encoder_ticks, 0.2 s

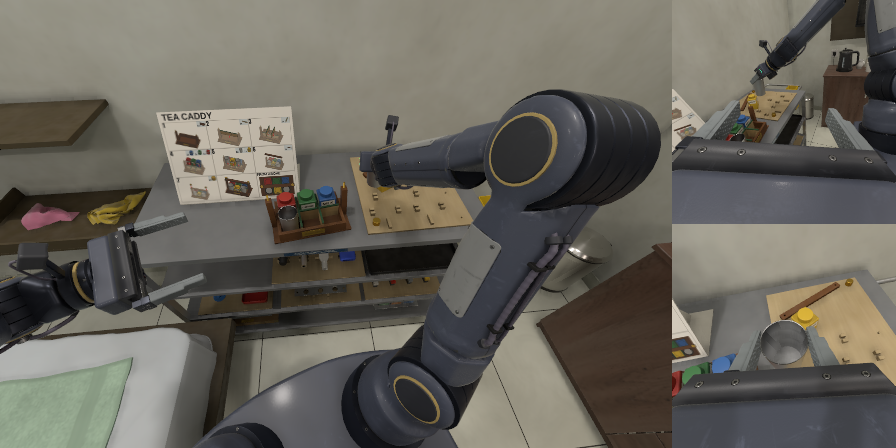R joints -19 15 -32 112 68 -19 110, 557 -377 230, 75 -35 -56, -43 -90 0, 56. L joints -2 7 -18 121 68 83 38, 364 96 329, 11 -99 -7, -98 -9 -20, 110. Torso joints 523. Base. Camera 43 -30 691, 58 -25 -77, -39 -92 0
1835,2221,1687,3324,2824,1836,3301,56,2023,2129,1849,3424,2818,2993,2477,110,523,0,0,2048

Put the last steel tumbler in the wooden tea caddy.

1769,2213,1706,3332,2916,1805,3217,43,2024,2129,1849,3424,2818,2993,2477,110,523,0,0,2048
